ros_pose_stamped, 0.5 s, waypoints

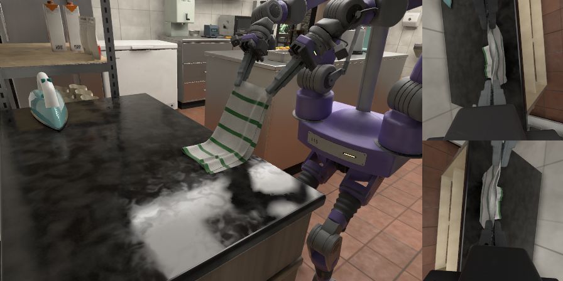R 404 -112 975, 59 26 -76, 79 0 62, 3. L 402 7 982, 59 -26 -76, -79 0 -62, 3. Camera 918 451 1140, -55 -73 -42, -81 58 4
right_pose: {position: {x: 0.4040, y: -0.1124, z: 0.9746}, orientation: {x: 0.633, y: 0.693, z: 0.315, w: 0.141}}
right_gripper: {position: 0.0030}
left_pose: {position: {x: 0.4016, y: 0.0068, z: 0.9819}, orientation: {x: -0.632, y: 0.694, z: -0.316, w: 0.140}}
left_gripper: {position: 0.0027}

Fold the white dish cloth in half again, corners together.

right_pose: {position: {x: 0.4013, y: -0.1133, z: 1.0188}, orientation: {x: 0.645, y: 0.696, z: 0.294, w: 0.115}}
right_gripper: {position: 0.0039}
left_pose: {position: {x: 0.3981, y: 0.0058, z: 1.0255}, orientation: {x: -0.642, y: 0.699, z: -0.291, w: 0.117}}
left_gripper: {position: 0.0038}
